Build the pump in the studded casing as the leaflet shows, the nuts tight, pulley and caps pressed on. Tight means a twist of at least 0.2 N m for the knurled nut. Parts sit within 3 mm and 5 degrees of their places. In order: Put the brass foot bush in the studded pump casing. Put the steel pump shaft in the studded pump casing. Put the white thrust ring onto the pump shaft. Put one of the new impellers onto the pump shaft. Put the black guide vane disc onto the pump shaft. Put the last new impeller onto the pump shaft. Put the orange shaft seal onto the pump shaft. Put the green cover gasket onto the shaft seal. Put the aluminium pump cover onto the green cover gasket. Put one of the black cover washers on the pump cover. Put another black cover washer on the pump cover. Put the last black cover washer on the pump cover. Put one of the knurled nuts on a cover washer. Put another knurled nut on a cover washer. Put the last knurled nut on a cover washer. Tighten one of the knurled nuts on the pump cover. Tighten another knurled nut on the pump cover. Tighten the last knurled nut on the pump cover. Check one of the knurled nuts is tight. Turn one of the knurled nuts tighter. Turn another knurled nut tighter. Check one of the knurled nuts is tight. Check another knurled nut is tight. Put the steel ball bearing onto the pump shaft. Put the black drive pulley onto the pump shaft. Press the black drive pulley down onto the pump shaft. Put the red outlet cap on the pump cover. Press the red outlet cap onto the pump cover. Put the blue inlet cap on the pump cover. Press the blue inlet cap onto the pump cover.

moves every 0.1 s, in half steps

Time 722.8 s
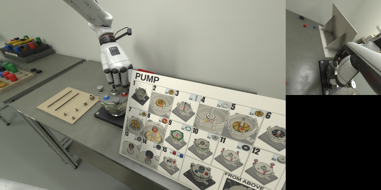C539 R478588369504600494545493411021t524536655i524596657m509561601r486558589l469556580e450480308

Ri500499500r500500503l500500502
Rt500501500m500500502r500500503l501500502
Rr500500503l501500502
Rr500500502l500500502
R501492497l500500502
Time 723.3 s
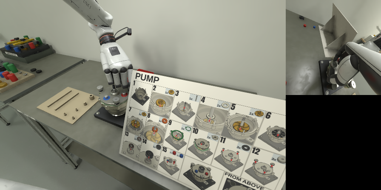C539 R478587369504600494545493411019t524538655i524595657m509561605r486558593l470556583e450480308

R500480500r500499501l500499502
R500468504501496502500
R499460507499488503500
R495458507497478504500
R488462506496472505500
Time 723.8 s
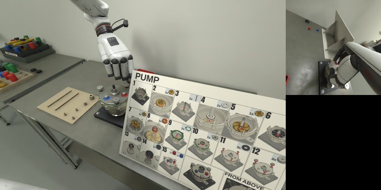C539 R477578371502600493556493417019t524538655i524595657m509561605r486557594l470555585e449477305

R484470504496470505500
R485480501496470505500
R487486496496470505500
R485488492495468503500
R480488488495468503500
